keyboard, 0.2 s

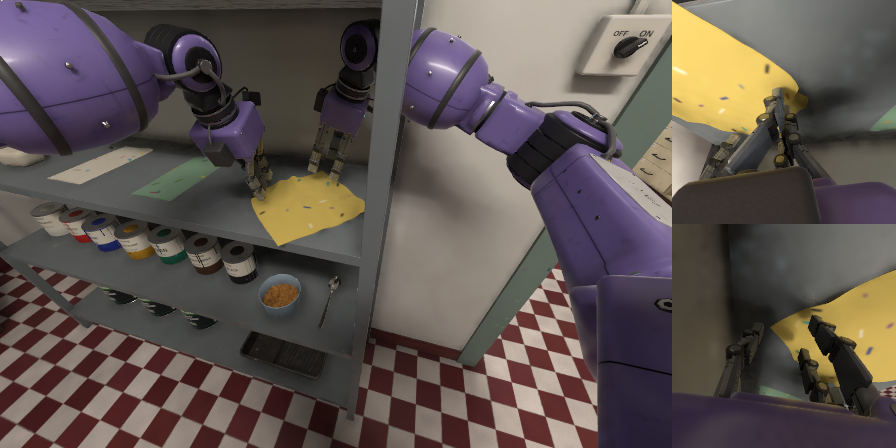R -18 263 577, -28 93 23, -23 17 -96, 60. L -157 267 475, 16 92 35, -97 9 21, 0. Camera 1233, 0 62 78, 100 0 0

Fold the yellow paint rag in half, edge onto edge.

L> d2 r4 s10 i2 e5 j1 z30
